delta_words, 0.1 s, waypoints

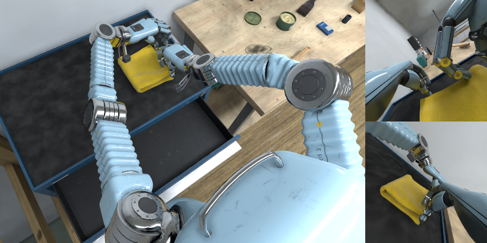R 10 704 518, -2 100 2, -56 -3 83, 36, tips 17 63 127, 25 115 127, 7 116 127, -11 116 123, -28 119 106. L -26 722 649, 27 96 10, -75 27 -61, 24, tips 16 -69 127, 25 -109 128, 7 -109 128, -11 -111 122, -28 -113 106. Camera 1709, 8 91 40, 100 -9 0

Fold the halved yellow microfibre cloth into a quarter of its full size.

R left 2 down 2 tipaway 0 close 1t500500500i500500500m500500501r500500500l500501500 L down 1 tipaway 0 close 1t500499499i500500500m500500500r500500500l500500500
